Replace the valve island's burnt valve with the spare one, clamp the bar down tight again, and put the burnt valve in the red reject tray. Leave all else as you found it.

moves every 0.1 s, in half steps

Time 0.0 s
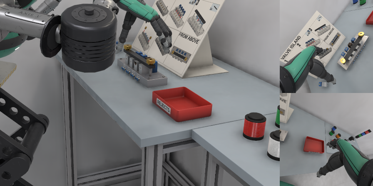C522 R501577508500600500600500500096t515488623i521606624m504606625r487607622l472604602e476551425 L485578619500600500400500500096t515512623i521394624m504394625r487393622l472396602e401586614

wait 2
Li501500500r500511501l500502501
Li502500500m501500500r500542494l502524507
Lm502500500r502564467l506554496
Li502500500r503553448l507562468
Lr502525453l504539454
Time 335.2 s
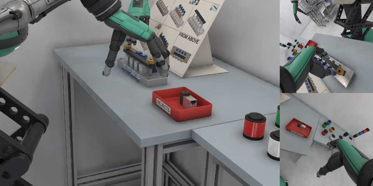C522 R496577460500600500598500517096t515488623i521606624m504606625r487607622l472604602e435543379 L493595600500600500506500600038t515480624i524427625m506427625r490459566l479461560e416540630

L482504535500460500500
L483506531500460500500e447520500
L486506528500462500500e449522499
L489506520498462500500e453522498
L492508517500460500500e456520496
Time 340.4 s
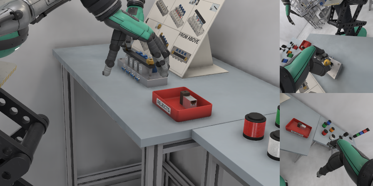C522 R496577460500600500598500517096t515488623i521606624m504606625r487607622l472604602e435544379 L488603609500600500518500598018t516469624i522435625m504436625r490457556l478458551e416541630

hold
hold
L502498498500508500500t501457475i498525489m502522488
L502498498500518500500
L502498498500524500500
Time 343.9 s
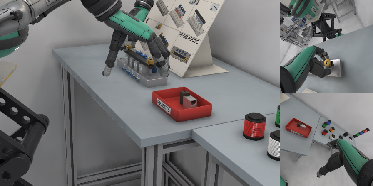C522 R496577460500600500598500517096t515488623i521606624m504606625r487607622l472604602e435544379 L489603609500600500558500582035t515478625i524428626m505428625r490460563l479461558e428538628

L498500502500416500500r500500502l500500502
L498498502500414500500r500500502
L500498500498414498500m500503499r500500502
L504498501500412498500m499506499r500500502
L508498502500410498500m498508498e416528500
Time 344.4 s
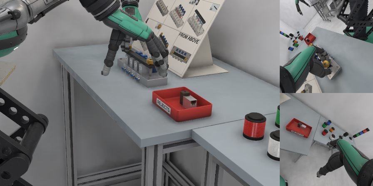C522 R495577460500600500598500518096t515488623i521606624m504606625r487607622l472604602e435544379 L486603609498600500485499599038t515478625i524429626m511422627r490460566l478461559e409542631

L512500503501410496500m496510498e415532495
L516500503501410494500m494511497e418528492
L521500509501414494500m492512497e429520488
L526498514502440492500m491512496
Lm490512496
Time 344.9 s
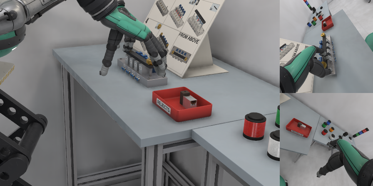C522 R495576459501600501598499517096t515488623i521606624m504606625r487607622l472604602e435544379 L485603606499600499432500573034t515478625i524431625m511428625r490460566l478461559e390548629

Lm489512496
Lm497502499
Lm501496502
Lm502493503
Lm502495502
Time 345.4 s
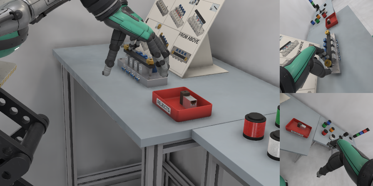C522 R496577460500600500598500517096t515488623i521606624m504606625r487607622l472604602e435544379 L488603609501600500429501571033t515478625i524429626m505431625r490460566l478461559e391548629

hold
L502504500
Lm501499500
hold
hold
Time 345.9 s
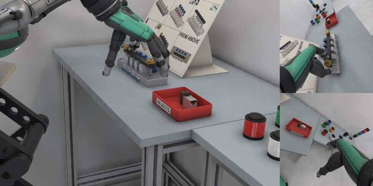C522 R496577460500600500598500517096t515488623i521606624m504606625r487607622l472604602e435544379 L489603609501600500429501571034t515478625i524429626m506429625r490460566l478461559e390548629

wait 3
Lt500496500i500503500m500503500
Lt500494500i500505500m500505500
Lt500494500i500506500m500505500
Lt500494500i500506500m500505500
Lt500495500i500506500m500505500
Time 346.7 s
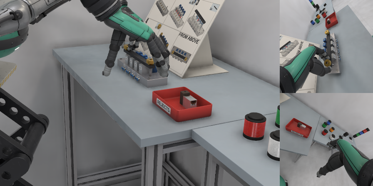C522 R496577460500600500598500517096t515488623i521606624m504606625r487607622l472604602e435544379 L489603609501600500429501571024t515473625i524434626m507433625r490460566l478461559e390548629

Lt500499500i500502500m500501500
Lt501488496i499506498m499505498r500500499l501500499
Lt502476491i498511496m499510495r500500497l501500497
L500502502500502502500t503468487i497516494m499514493
L500500500500510500500t503470488r500500497
L500500500502518500500t503470488i497516494m500514494r500500497l500500498
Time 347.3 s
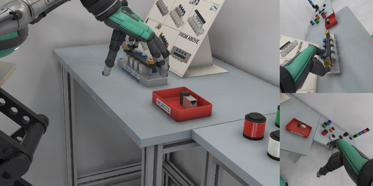C522 R496577460500600500598500517096t515488623i521606624m504606625r487607622l472604602e435544379 L488603609500600500431501573019t515470624i524436625m506436625r490460563l479460557e391548629

L500500500502522500500l500500498
L500500500500524500500r500500497l500499498
L500500500500524500500
L500500500500526500500t500470488r500499497l500499498
L498500500500526500500
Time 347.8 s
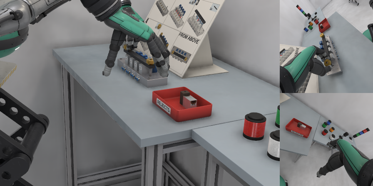C522 R496577460500600500598500517096t515488623i521606624m504606625r487607622l472604602e435544379 L489604609501600500448500585019t518470624i524435625m506436624r490460559l479459554e396547630

L498500500500524500500
Lt498470488r500499498l500499498
hold
hold
L500500500500512500500m500513495r499499499
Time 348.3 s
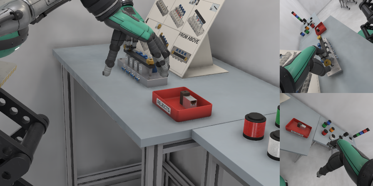C522 R496577460500600500598500517096t515488623i521606624m504606625r487607622l472604602e435544379 L489604609501600500457500590019t517470624i524436625m506436625r490458557l478458551e399546630

L500500500500522500500
L500500500502524500500
L500500500502524500500
L498500502500526500500
L498500502500526500500t497470488i498516495r500499500
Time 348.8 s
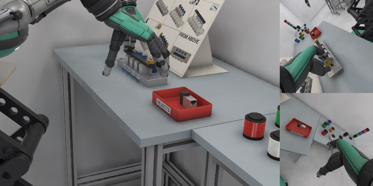C522 R496577460500600500598500517096t515488623i521606624m504606625r487607622l472604602e435544379 L489603609501600500476500597019t517470624i524435625m506436625r490458556l478458551e404544631

L500500500500524500500
L500500500500522500500
L498500500500516502500
hold
hold
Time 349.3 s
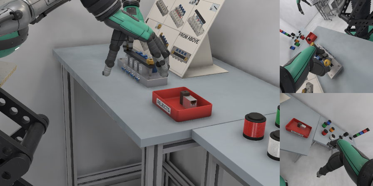C522 R496577460500600500598500517096t515488623i521606624m504606625r487607622l472604602e435544379 L489604609500600500491500600019t514470624i524436625m506435625r490457556l478458551e409543631

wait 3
L500498500
hold
hold
L500498500500514498500
L500498500500528498500
L500498500500534500500
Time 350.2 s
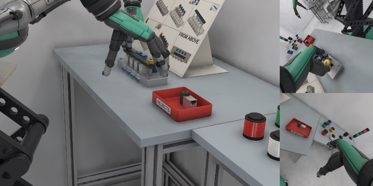C522 R496577460500600500598500517096t515488623i521606624m504606625r487607622l472604602e435544379 L489603609501600500503500600019t514470624i524436625m506435625r490457556l478458551e411542631

L502498500500534502500
L502498500502534500500
L500498500502534500500
L500498500500534500500
L500498500500532500500
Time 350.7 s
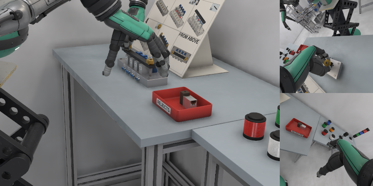C522 R496577460500600500598500517096t515488623i521606624m504606625r487607622l472604602e435544379 L489603609500600499533501594019t514470624i524436625m506435625r490457556l478458551e419540630

L500498500500522500500
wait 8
Lt501471488m500514493
hold
hold
hold
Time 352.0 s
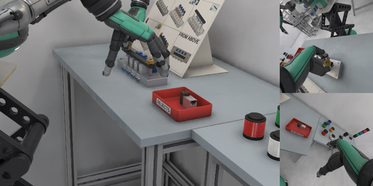C522 R496577460500600500598500517096t515488623i521606624m504606625r487607622l472604602e435544379 L489603609500600500539500592019t515470624i524436625m507435625r490457556l478458551e422540629

L498496502500508500500t501466485i497519493m499516493
L500496500500514500500t501462482i496521492m499518492
L500496500500512500500t502462481m499519491
hold
Li497522491
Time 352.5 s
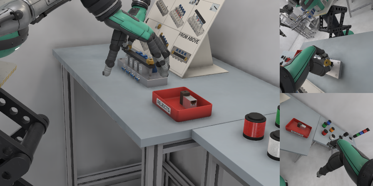C522 R496577460500600500598500517096t515488623i521606624m504606625r487607622l472604602e435544379 L489603609500600499544501590019t516469624i523436626m507435625r490457556l478458551e423539629

hold
hold
L498496500502510500500
L498496500500516500500e511490498
L498496500500514500500
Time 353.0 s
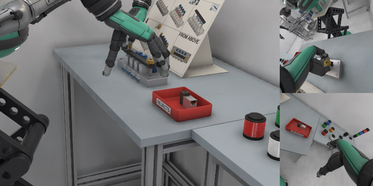C522 R496577460500600500598500517096t515488623i521606624m504606625r487607622l472604602e435544379 L489603609500600499550501587019t516469624i524436625m507435625r490457556l478458551e424539629

hold
hold
L498496502500508500500
L498496500500514500500
L498496500500512500500
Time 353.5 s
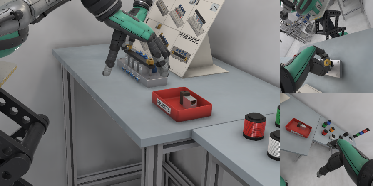C522 R496577460500600500598500517096t515488623i521606624m504606625r487607622l472604602e435544379 L489603609500600500556500583019t516470624i524436625m507435625r490457556l478458551e426538628

Lt500462481
hold
hold
L498496500500512500500
L498496500500522500500
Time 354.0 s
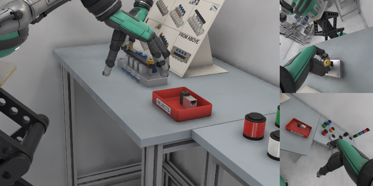C522 R496577460500600500598500517096t515488623i521606624m504606625r487607622l472604602e435544379 L489603609500600499561501580019t516470624i524436625m507435625r490457556l478458551e427538628

L498496500502526500500
L498496500502524500500
L498498502500516500500
hold
hold
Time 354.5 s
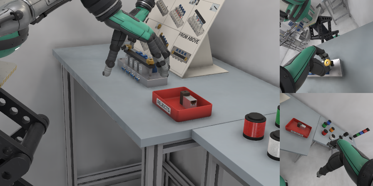C522 R496577460500600500598500517096t515488623i521606624m504606625r487607622l472604602e435544379 L489603609500600500570500571019t516470624i524435625m507436625r490457556l478458551e430537627

L497496503500510500500
L497496503500520500500
L498496502502526500500
L497496503502526500500
Lt497462481m499517492
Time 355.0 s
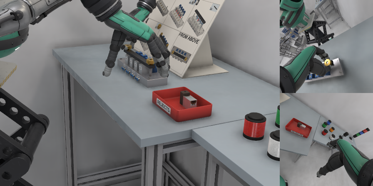C522 R496577460500600500598500517096t515488623i521606624m504606625r487607622l472604602e435544379 L489603609500600500581500559019t518469624i524435626m507437625r490457556l478458551e432537626

L497498503500508500500
hold
hold
L497498503500512500500
L497498503500520500500
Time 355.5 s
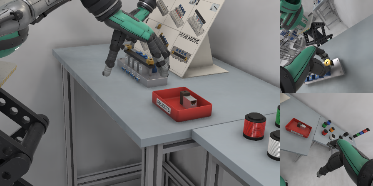C522 R496577460500600500598500517096t515488623i521606624m504606625r487607622l472604602e435544379 L489603609500600499584500555019t519470624i524435626m507437625r490457556l478458551e433537626

L497498503500526500500t495462481
L497498503502526500500e509492496
L497498505502518500500
Lt492462481
hold
hold
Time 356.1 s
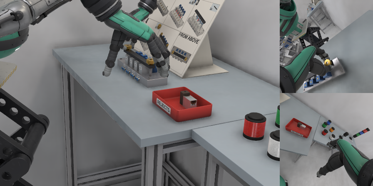C522 R496577460500600500598500517096t515488623i521606624m504606625r487607622l472604602e435544379 L489603609500600500590500543018t520470624i524436625m507437624r490457556l478458551e434536625

L499498504500510500500
L499498504500518500500t491462481i497521492
L499498504500522500500
L499498504502520500500
L499498504502514500500
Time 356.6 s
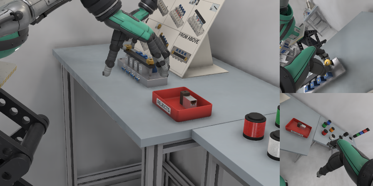C522 R496577460500600500598500517096t515488623i521606624m504606625r487607622l472604602e435544379 L489603609499600500594501533018t520470624i525436625m506437625r490457556l478458551e436536625

hold
Lt491462481i497517493
L500498498500504498500
hold
hold
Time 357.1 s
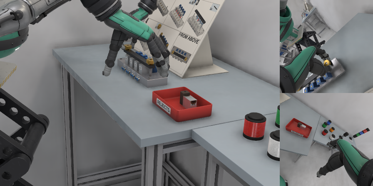C522 R496577460500600500598500517096t515488623i521606624m504606625r487607622l472604602e435544379 L489603610500600500595500530017t518469624i525440624m507435625r490457556l478458551e436536625

Li496514494m499519491
hold
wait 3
Lt495468486i497512496m498516494
Lt497488496i499504499m499507498
Lt501501500i501499500m499500500
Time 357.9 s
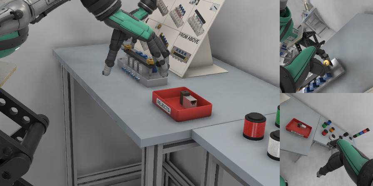C522 R496577460500600500598500517096t515488623i521606624m504606625r487607622l472604602e435544379 L489603610500600500595500530018t517469624i524439625m507434625r490457556l478458551e435536625

Lt501502500i501498500
Lt500502500i500498500m500499500
Lt499502500i500498500m500498500
Lt499505500i500495500m500495500r500500501l500500501
Lt498510500i500490500m500491499r500501502l501502503
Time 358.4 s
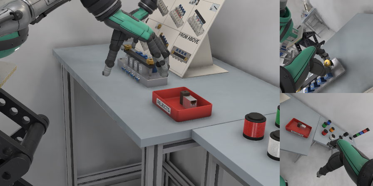C522 R496577460500600500598500517096t515488623i521606624m504606625r487607622l472604602e435544379 L489603609500600500596500529026t518473624i525435625m507431626r490457556l478458551e436535625

Lt498507500i499489500m499494500r500502506l500501503
Lt498504500i499494501m499498500r500501504l501502505
L500498500i499499500l500501503
L500492500t499500500m500502500r500502503
L500484500m500501500r500502504l500500502
